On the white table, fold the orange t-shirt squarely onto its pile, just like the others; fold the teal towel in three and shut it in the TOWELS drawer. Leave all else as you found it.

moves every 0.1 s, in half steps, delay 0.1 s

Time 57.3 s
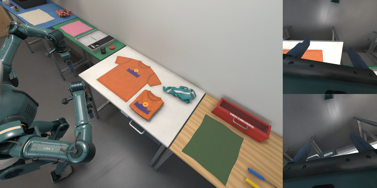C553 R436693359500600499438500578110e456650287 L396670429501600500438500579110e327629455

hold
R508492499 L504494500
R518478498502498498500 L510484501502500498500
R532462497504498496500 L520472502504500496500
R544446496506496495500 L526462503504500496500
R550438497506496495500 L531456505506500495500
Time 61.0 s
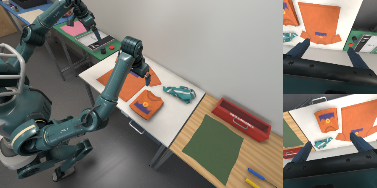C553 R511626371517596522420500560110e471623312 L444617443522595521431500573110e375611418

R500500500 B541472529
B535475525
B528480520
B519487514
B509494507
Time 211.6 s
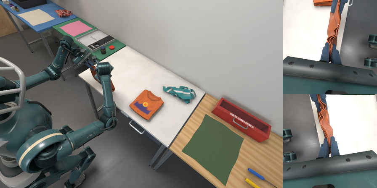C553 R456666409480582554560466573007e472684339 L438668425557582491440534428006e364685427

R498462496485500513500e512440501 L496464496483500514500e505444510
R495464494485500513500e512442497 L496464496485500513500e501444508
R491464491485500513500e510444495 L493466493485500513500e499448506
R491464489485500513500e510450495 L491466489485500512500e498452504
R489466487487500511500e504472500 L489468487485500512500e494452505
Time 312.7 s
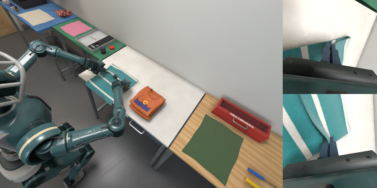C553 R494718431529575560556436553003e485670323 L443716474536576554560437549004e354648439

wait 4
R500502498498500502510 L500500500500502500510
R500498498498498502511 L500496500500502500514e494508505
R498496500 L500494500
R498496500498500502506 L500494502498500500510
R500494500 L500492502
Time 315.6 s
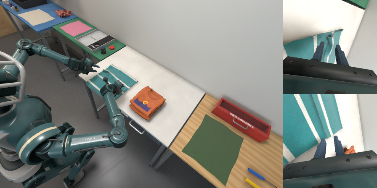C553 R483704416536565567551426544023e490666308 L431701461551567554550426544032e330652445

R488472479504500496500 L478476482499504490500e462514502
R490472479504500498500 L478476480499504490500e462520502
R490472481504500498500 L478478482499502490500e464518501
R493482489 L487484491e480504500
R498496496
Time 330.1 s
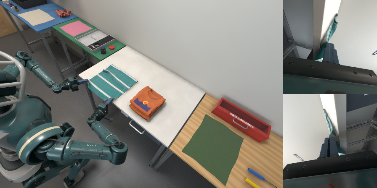C553 R466715396540513591491599489003e489678294 L416713439582513556509401510000e312676445

L493498491504500498534
L495498492504500498500e506498501
L497500492502500498524e504500502
L497500494502500498500e502504500
L500498496502500498511
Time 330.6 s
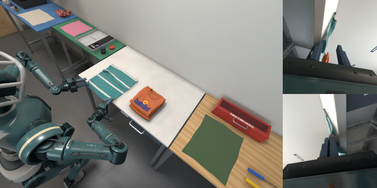C553 R466715396540513591491599489003e489678294 L414713437583510556507400507044e312677445

L504498496
L506498495
L508500495502498498500
L509500493
L509500491500498500500
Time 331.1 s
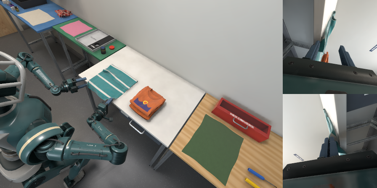C553 R466715396540513591491599489003e489678294 L415713435582508556505400506055e314678445

L509498491500496500500
L511498491
L513500491502498500500
hold
L502500498
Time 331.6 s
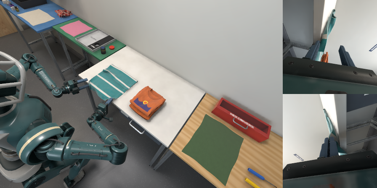C553 R466715396540513591491599489003e489678294 L418712433581507558505400505055e320680445

hold
hold
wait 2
L487502493500498500500
L477504486502498500497
L474508484502498498500
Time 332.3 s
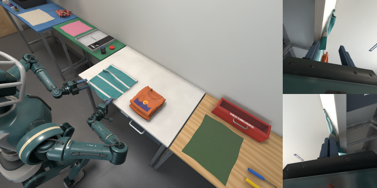C553 R466715396540513591491599489003e489678294 L416713431581507559505400505055e320681445

L477508486e494506499
L483508488502500498500
L487508491
L493512495502500498500
L498512498502500498497
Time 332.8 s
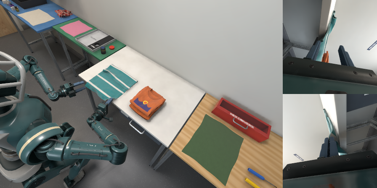C553 R466715396540513591491599489003e489678294 L411715428580504559503400503052e318683444

L500514498502500498500
L500514500
L502516500502500500500
L502518498502500498500
L502518496502500498500
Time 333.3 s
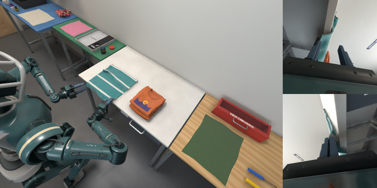C553 R466715396540513591491599489003e489678294 L412719428580502559501400501049e319686443

L504518496
L502512498502500500500
L500504500
hold
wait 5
L506502503500502500500
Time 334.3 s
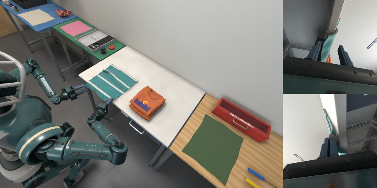C553 R466715396540513591491599489003e489678294 L412722427580500559500400500049e320689442

L511506507
L513504511
L515502515
L518500520e509488505
L518500522e513486505
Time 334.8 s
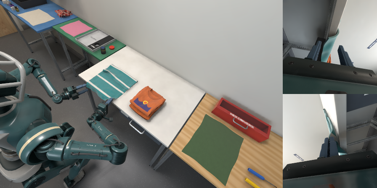C553 R466715396540513591491599489003e489678294 L415723430581500559500400500049e321689443

L516500519e506492503
L513498515
L507496507
L500492502
L496490496
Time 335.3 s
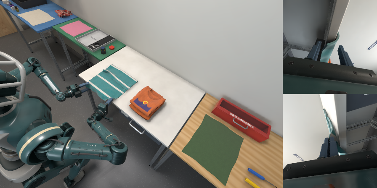C553 R466715396540513591491599489003e489678294 L419722434581500559500400500049e323687443

L495486494
L495484494
L495484494
L495484494
L496484496
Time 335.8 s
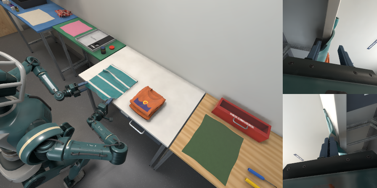C553 R466715396540513591491599489003e489678294 L417719433581500559500400500049e322685444

L498484498498500500500
L498486498
L500490500498500502500
L502492502498500502500
L505494506498500502500
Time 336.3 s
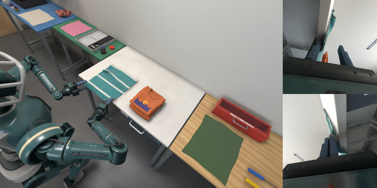C553 R466715396540513591491599489003e489678294 L417715432581502559501400501049e320683444

L507498507498500502488
L505504506498500502500e502494502
L502510502498500502480e506496501
L500512500
L500512500498500500486
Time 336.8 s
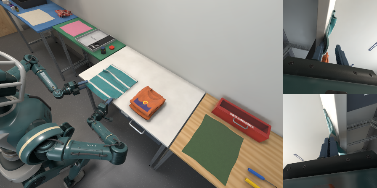C553 R466715396540513591491599489003e489678294 L418715433581504559503400503029e321682444

L500512500
L500512498498500502491
L500512498498500502500
L500512500498500502500
hold
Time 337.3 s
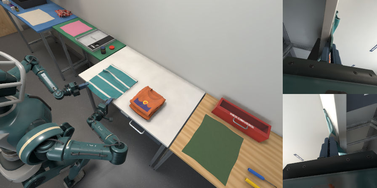C553 R466715396540513591491599489003e489678294 L418718433581506559504400505006e321683444

hold
L500500500500500500495
hold
hold
hold
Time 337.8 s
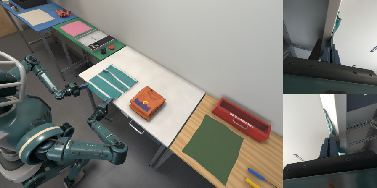C553 R466715396540513591491599489003e489678294 L418719433581507559505400505003e321684444

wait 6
R502496500493500507500 L500490504493500507500
R504492498485500512500 L501482506483500514500
R502488498483500514500 L500480504481500516500
R502488498483500514500 L500480504481500516500
R502488498483502514500 L500480504481500516500e494458505
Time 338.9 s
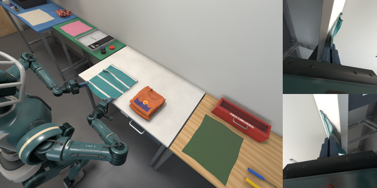C553 R467713396538526589483596479003e490674292 L418716434579520557513402516003e319679445

R502488496483502514500 L500482502481500516500e498456504
R502490496483500514500 L500484502483500516500
R502490496483500514500 L498484502481500516500
R502488498483502514500 L498484502481500516500
R500488498483502514500 L498484500481500516500
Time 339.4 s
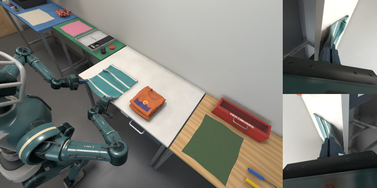C553 R467710395535544583471589465003e490666291 L418710435575541552527409532003e317668446

R499490494483502514500e498464502 L496486498481500516500
R497490492483500514500 L494486497481500516500
R493490489481500514500 L491486493481500516500
R490490483481502514500 L489488487482500518500
R486488479481502514500 L484488483482500518500
